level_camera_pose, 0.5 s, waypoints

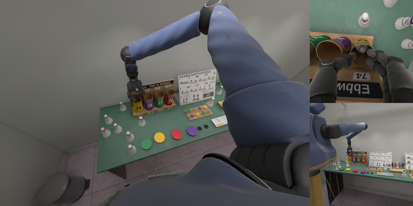R -150 613 602, 0 100 0, -95 0 -30, 29, tips 0 -26 177, 15 25 179, -15 25 179. Base. Camera 815, 0 75 66, 100 0 0
R463653401500600500405500470029t500500500i500500500m500500500 B500500500

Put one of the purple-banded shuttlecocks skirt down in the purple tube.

R450647396500600500405500469044t500492500i500508500m500508500 B500500501
